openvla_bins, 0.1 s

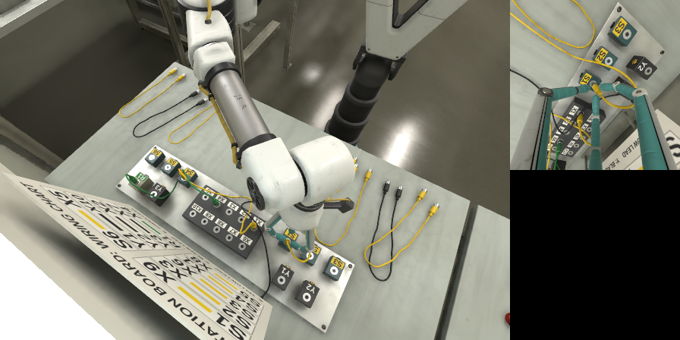R 80 160 594, -3 56 83, -48 72 -50, 19, tips 0 -18 199, 16 8 201, -9 7 199. Base. Camera 688, -2 -46 -89

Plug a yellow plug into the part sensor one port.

128 128 128 132 129 125 33 128 128 128 128 128 128 128 127 129 128 128 128
